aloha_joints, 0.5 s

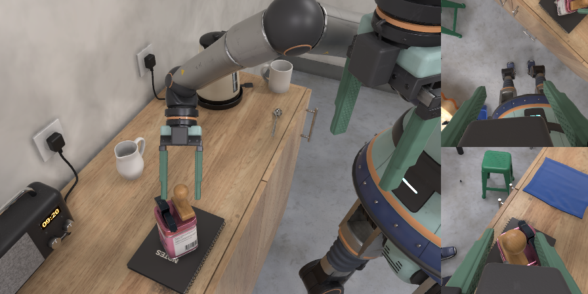R joints 116 -14 141 95 96 82 37, 505 -199 188, 25 66 -71, 94 -35 0, 57. L joints 133 18 -86 84 -50 109 -106, 346 54 492, 0 0 -100, 0 -100 0, 80. Torso joints 413. Camera 591 263 764, -25 -68 -69, -94 35 0
[2.314, 0.317, -1.503, 1.465, -0.867, 1.904, -1.845, 1.00, 2.017, -0.248, 2.453, 1.658, 1.668, 1.423, 0.648, 0.71, 0.413]

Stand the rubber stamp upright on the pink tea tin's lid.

[2.314, 0.317, -1.503, 1.465, -0.867, 1.904, -1.845, 1.00, 2.043, -0.228, 2.424, 1.665, 1.634, 1.455, 0.649, 0.75, 0.414]
